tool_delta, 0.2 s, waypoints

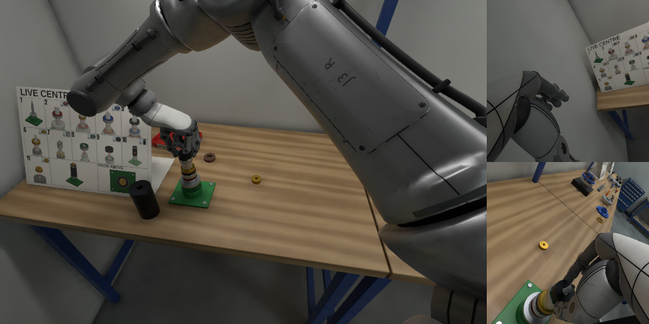R -152 390 477, 0 100 0, 100 0 -4, 16, tips 15 28 134, 17 71 135, 7 48 67, -11 47 60. L -628 57 118, 0 100 0, 34 0 -94, 104, tips 9 10 133, 25 -112 135, 7 -113 135, -11 -113 131. Base. Head -20 41. Camera 557, 0 66 75, 100 0 0

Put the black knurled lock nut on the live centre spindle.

R500499501499500496497t500500500i500500500m500500500r500500500 L499500500500500500500
